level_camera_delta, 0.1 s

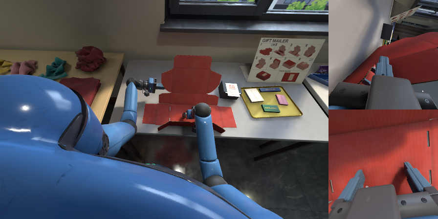R 175 697 388, 0 93 38, 100 0 1, 93. L 16 625 573, 98 19 5, 19 -98 1, 0. Base. Camera 1476, 0 84 53, 100 0 0

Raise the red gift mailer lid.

R500512502499499500501 L501508483499503500501 B500500500
